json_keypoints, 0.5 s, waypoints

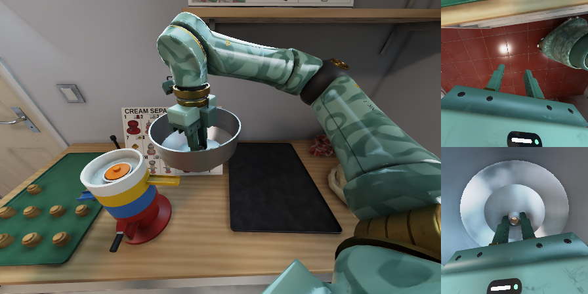R 423 -154 281, 0 -1 -100, 50 -87 1, 24. L 403 411 128, 0 0 -100, -77 -64 0, 42. Base. Head -32 38. Camera 146 -45 512, 67 -42 -61, -53 -85 0
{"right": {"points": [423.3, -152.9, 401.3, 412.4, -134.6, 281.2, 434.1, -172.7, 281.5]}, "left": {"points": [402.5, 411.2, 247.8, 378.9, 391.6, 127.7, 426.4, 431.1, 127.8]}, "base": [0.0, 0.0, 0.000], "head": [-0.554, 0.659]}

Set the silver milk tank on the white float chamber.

{"right": {"points": [403.3, -26.6, 452.6, 394.8, -11.7, 332.6, 411.8, -41.2, 332.6]}, "left": {"points": [402.0, 411.3, 247.9, 378.5, 391.7, 127.9, 426.1, 431.1, 128.0]}}
